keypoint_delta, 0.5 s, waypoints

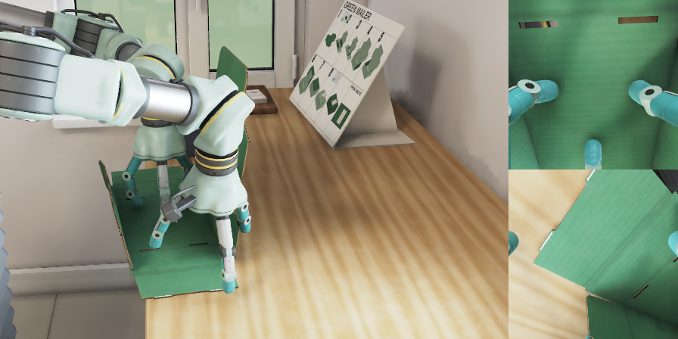R -68 529 1105, -9 97 22, -37 -24 90, 142, tips 0 -82 146, 71 41 146, -71 41 147. L -165 553 1344, 0 100 1, 75 0 66, 75, tips 0 46 147, 39 -22 147, -39 -23 147. Base. Camera 1355, 0 34 94, 100 0 0

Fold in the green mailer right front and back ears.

R485500491498501500502500502t500500501i500500500m501500501 L500500500504501503497501497t500499500i500500500m500500500 B500500500
